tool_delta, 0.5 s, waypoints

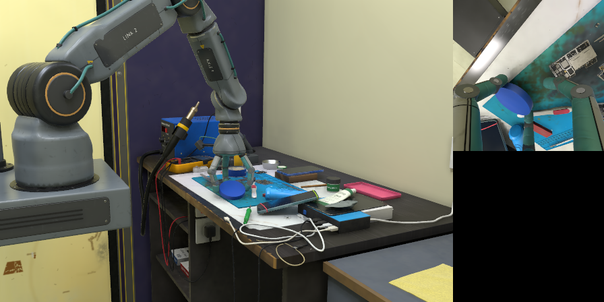R 9 332 1231, 1 100 -8, 74 4 67, 73, tips 0 -47 147, 32 18 145, -42 25 147. Camera 360, 0 19 98, 100 0 0

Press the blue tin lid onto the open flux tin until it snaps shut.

R505503498476540499484t500506499i500500500m507491499
